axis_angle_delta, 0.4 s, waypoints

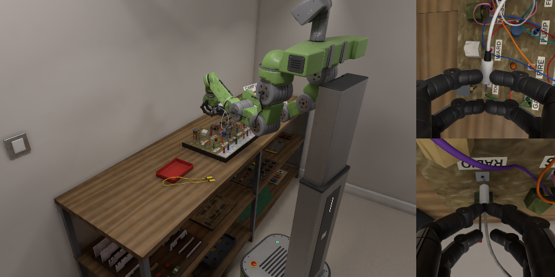R 724 -216 100, 64 12 -76, -18 98 0, 1, tips 18 -9 147, 18 8 147, -18 13 146, -18 -12 146. L 642 23 220, 26 -22 -94, -95 -20 -22, 6, tips 18 11 131, 18 -11 130, -18 -7 128, -18 6 128. Base. Camera -562 1172 921, 65 -61 -47, -69 -73 0

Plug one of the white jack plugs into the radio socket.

right position: 0.2 0.1 0.0; rotation: -0.23 0.96 0.16 0.1; gripper: 0.1; thumb: 0.0 0.9 -0.4; index: 0.0 -1.4 -0.7; middle: 0.0 0.0 0.0; ring: 0.0 0.0 0.0
left position: 0.0 0.0 0.0; gripper: 0.0; thumb: 0.0 -0.4 -0.2; index: 0.1 0.7 -0.4; middle: 0.0 0.1 -0.1; ring: 0.0 -0.1 0.0
base: 0.0 0.0 0.0
